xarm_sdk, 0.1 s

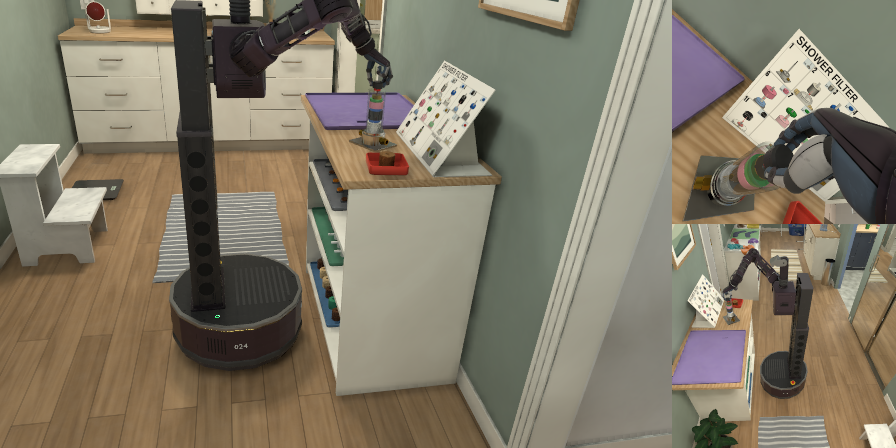R 486 -94 1070, -1 1 -100, 100 -3 -1, 24, tips 15 22 104, 21 58 105, 5 60 105, -9 36 47, -18 35 43. Base. Camera -34 -1785 1463, 21 86 -46, 98 -21 5
arm.set_servo_cartesian([485.6, -94.1, 1070.4, -179.2, -0.5, 88.1])
arm.set_gripper_position(255)
arm.move_thumb(14.7, 22.4, 104.3)
arm.move_index(20.5, 58.0, 105.5)
arm.move_middle(4.8, 60.2, 105.5)
arm.move_ring(-8.7, 36.5, 46.8)
arm.move_little(-18.3, 34.9, 43.0)
base.move(0.0, 0.0, 0.0)

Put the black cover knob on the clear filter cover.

arm.set_servo_cartesian([486.4, -95.8, 1069.7, -179.5, 0.1, 55.5])
arm.set_gripper_position(101)
arm.move_thumb(12.7, 32.4, 101.7)
arm.move_index(19.1, 51.5, 104.0)
arm.move_middle(4.9, 52.2, 103.0)
arm.move_ring(-8.8, 36.7, 46.5)
arm.move_little(-17.8, 34.1, 43.1)
base.move(-0.1, 0.0, 0.0)
